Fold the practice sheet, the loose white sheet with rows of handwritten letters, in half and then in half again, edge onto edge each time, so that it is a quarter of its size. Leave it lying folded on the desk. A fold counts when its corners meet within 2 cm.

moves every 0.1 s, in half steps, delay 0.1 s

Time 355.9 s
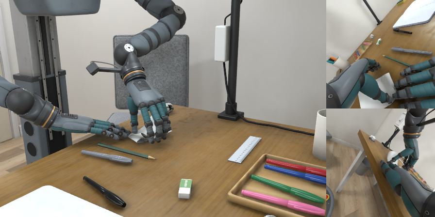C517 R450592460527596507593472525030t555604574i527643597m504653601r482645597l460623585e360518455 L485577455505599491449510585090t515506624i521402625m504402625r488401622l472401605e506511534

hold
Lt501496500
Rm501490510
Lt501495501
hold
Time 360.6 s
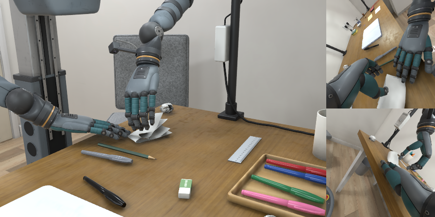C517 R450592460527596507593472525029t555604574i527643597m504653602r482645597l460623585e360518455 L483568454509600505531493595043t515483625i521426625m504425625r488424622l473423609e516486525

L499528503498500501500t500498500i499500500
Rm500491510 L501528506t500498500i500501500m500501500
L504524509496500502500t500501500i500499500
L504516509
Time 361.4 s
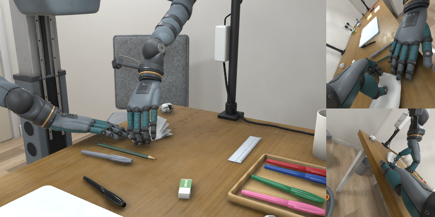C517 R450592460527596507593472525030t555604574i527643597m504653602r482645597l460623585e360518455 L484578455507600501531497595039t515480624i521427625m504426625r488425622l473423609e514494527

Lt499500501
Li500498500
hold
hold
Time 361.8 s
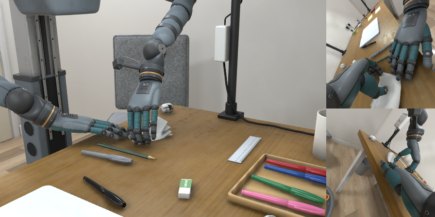C517 R450592460527596507593472525029t555604574i527643597m504653602r482645597l460623585e360518455 L484578455506600500531498595039t515480624i521427625m504426625r488425622l473423609e514494528

Li500498501
Lt499501500i500497501
hold
L499508503505500497500
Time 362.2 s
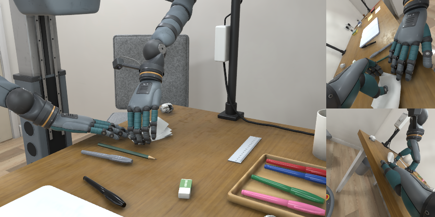C517 R450592460527596507593472525029t555604574i527643597m504653602r482645597l460623585e360518455 L484578455506600500531498595039t515480625i521427625m504426625r488425622l473423609e514494528

Rm500491510 L499508503509500496500
hold
Li501496501
Lt499500499i501495501
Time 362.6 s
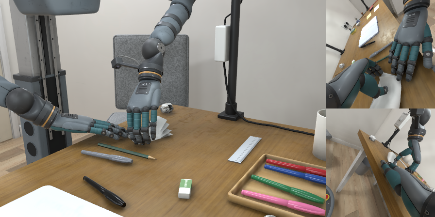C517 R450592460527596507593472525030t555604574i527643597m504654602r482645597l460623585e360518455 L484578455508600503531495595039t515481625i521428625m504426625r488425622l473423609e514493526

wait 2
Li500494501
Lt501495500
Lt500494501i500496501
hold
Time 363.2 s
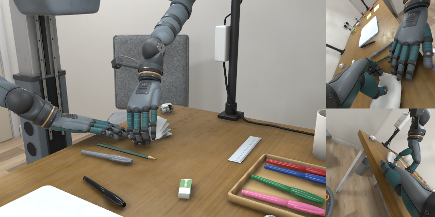C517 R450592460527596507593472525030t555604574i527643597m504653602r482645597l460623585e360518455 L484578455508600502531495595037t515479624i521427625m504426625r488425622l473423609e514493526

Lt501494500
Lt501492500
Rm501490509 Lt501492500
Li500497501
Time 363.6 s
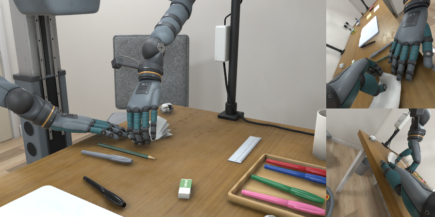C517 R450592460527596507593472525030t555604574i527643597m504653602r482645597l460623585e360518455 L484578455508600502531495595031t515472625i521427625m504426625r488425622l473423609e514493526

Lt501497500
hold
Rm501491509
hold
Li500498500
hold
Lt500504499
hold
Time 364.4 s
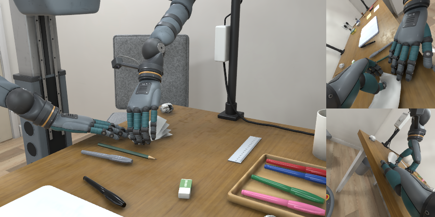C517 R450592460527596507593472525029t555604574i527643597m505653602r482645597l460623585e360518455 L484578455508600502531495595026t515468625i521428625m504426625r488425622l473423609e514493526

Lt500505500
Lt500508500
Lt500509500
Lt499508500
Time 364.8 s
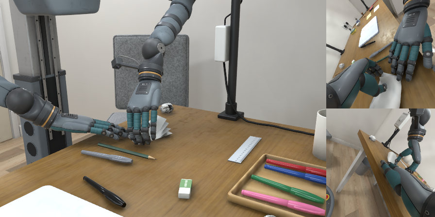C517 R450592460527596507593472525029t555604574i527643597m505653602r482645597l460623585e360518455 L484578455508600502531495595033t515475624i521428625m504426625r488425622l473423609e514493526

Rm500491510 Lt499506500
hold
hold
hold
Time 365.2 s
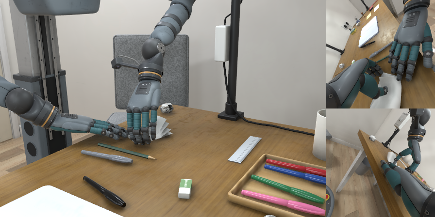C517 R450592460527596507593472525030t555604574i527643597m505654602r482645597l460623585e360518455 L484578455508600502531495595040t514481624i521428625m504426625r488425622l473423609e514493526

L503508507498500501500
L503508507495500503500
hold
hold
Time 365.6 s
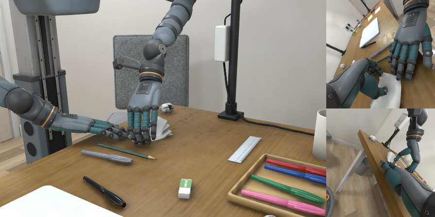C517 R450592460527596507593472525030t555604574i527643597m504653602r482645597l460623585e360518455 L484578455506600499531499595040t514481624i521427625m504426625r488425622l473423609e514494527

Rm500491509
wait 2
L501510506499500498500
L501512506496500500500
hold
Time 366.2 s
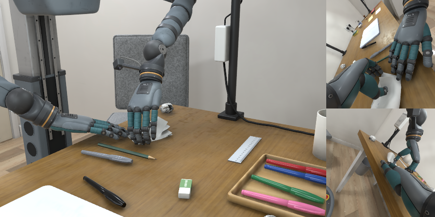C517 R450592460527596507593472525029t555604574i527643597m504653602r482645597l460623585e360518455 L484578455506600498532500595040t514482624i521428625m504426625r488425622l473423609e514494528

Rm500491508
R496510500m501491508
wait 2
Lt501494500
Lt501494501
Rm501491510
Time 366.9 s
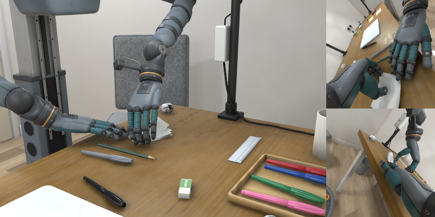C517 R450592460527596507593472525030t555604574i527643597m504653601r482645597l460623585e360518455 L484578455506600497532501595039t514481624i521427625m504426625r488425622l473423609e514495529

Lt501493500
Lt501492500
L502512504
Lt501492500
Lt502491499
Lt502490499
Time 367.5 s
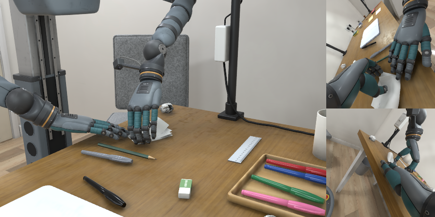C517 R450592460527596507593472525030t555604574i527643597m504653602r482645597l460623585e360518455 L484578455506600498531500595038t514479625i521426625m504426625r488425622l473423609e515495529

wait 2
L501512502500500500500
L501512502502500499500t502490499
hold
L501512502
Li500499500
Rm501490509
hold
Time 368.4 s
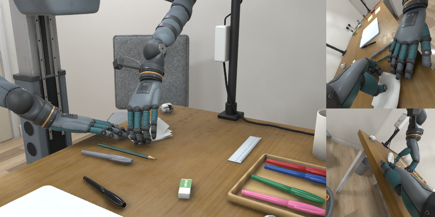C517 R450592460527596507593472525030t555604574i527643597m504653602r482645597l460623585e360518455 L484578455507600499532499595034t515475625i521425625m504426625r488425622l473423609e515494528

hold
hold
Rm501491510 L500512500504498498500i500499500
L500510500505498497500
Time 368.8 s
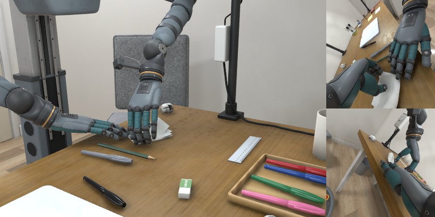C517 R450592460527596507593472525029t555604574i527643597m504653602r482645597l460623585e360518455 L484578456507600500531498595034t515474625i521424625m504426625r488425622l473423609e515494528

Li500498501
L502510504i500498501
hold
hold
hold
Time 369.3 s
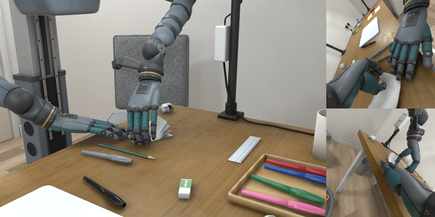C517 R450592460527596507593472525030t555604574i527643597m505653602r482645597l460623585e360518455 L484578455507600500531497595027t515469625i521427625m504426625r488425622l473423609e514494527

hold
Li500498501
hold
Rm500491509
hold
L503510505
L502500504i500498500
L501488502
L499476498e507476490
L496466497503498501500
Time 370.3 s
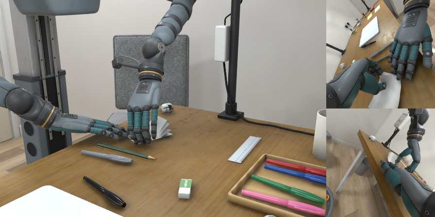C517 R450592460527596507593472525029t555604574i527643597m505653602r482645597l460623585e360518455 L484577455508600501531496595027t516468624i521426625m504426625r488425622l473423609e515493527

R494508501 L495462498503494501500
L497462499504492500500
L502510504500502500500
hold
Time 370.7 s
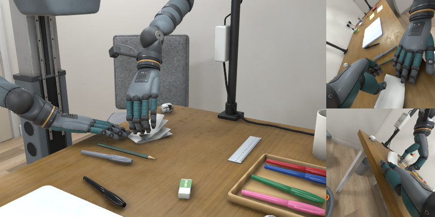C517 R450592460527596507593472525029t555604574i527643597m505653602r482645597l460623585e360518455 L484569454507600504527494596027t516468624i521425625m504426625r488425622l473423609e516487526

hold
hold
hold
L498486501500498500500
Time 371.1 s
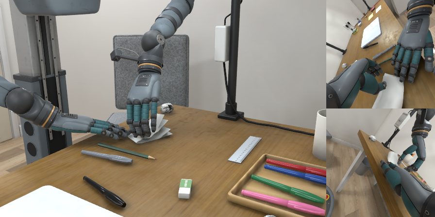C517 R450592460527596507593472525029t555604574i527643597m505653602r482645597l460623585e360518455 L484573454507600503530495595027t516468624i521425625m504426625r488425622l473423609e516489526

L498474501502494499500
Rm499491508 L500468500502490499500
L498466501503490501500
L498464501504492500500
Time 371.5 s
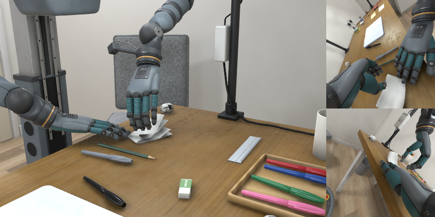C517 R450592460527596507593472525029t555604574i527643597m504653602r482645597l460623585e360518455 L484567454507600504525494597027t516468624i521425625m504426625r488425622l473423609e516487527

L498470501504492500500
L497482499
hold
R494510501
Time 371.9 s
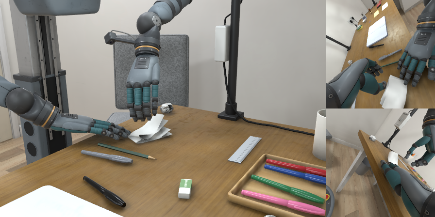C517 R450592460527596507593472525029t555604574i527643597m504653601r482645597l460623585e360518455 L484562454507600507520492598027t516468624i521425625m504426625r488425622l473423609e517484526

Rm500492509
R494508501m500491510
L499500503
Lt499511500i500503500m500502500r500502500l500502500
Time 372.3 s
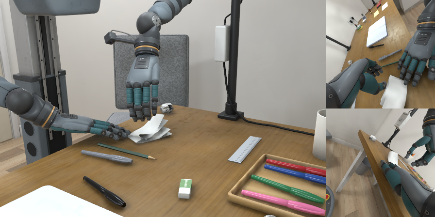C517 R450592460527596507593472525030t555604574i527643597m504654601r482645597l460623585e360518455 L484562454507600507520492598027t516468624i521425625m504426625r488425622l473423609e517484526

L504494505500496500500t499516500i500497500m500496500r500497500l500497500
L509488505503490501500t499520500i500491500m500490500r500491500l500491500
L511486506503486501500t500519500i500485500m500485500r500487500l500488500e504486500
Rm501491510 L511486506503486501500t500515500i500487500m500487500r500486499l501490500
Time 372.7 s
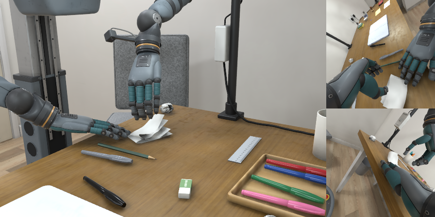C517 R450592460527596507593472525030t555604574i527643597m504654602r482645597l460623585e360518455 L485561454506599508517491598044t515482625i521423625m504423625r488423622l473420609e518483527

L512486507504486500500
L514486507504486500500m500496500l500498500
L514488507505486502500l499497499
L512490507504484503500
